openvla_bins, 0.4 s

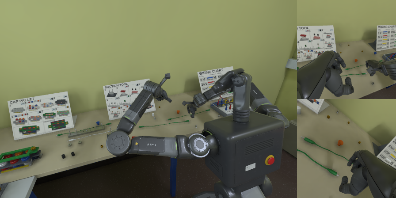R 329 130 1144, 7 89 46, -11 -45 89, 19, tips 17 23 106, 17 71 108, 7 43 74, -10 40 66, -22 39 60. L 128 1 914, 67 55 50, 29 43 -86, 19, tips 16 -23 106, 17 -70 108, 6 -43 74, -10 -40 66, -22 -39 60. Base. Camera 1496, -6 -89 -46

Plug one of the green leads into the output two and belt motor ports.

128 129 129 128 128 128 50 128 128 128 128 128 128 128 128 128 128 128 128 128 128 128 127 129 128 128 128 128 50 128 128 128 128 128 128 128 128 128 128 128 128 128 128 128 128 128 128
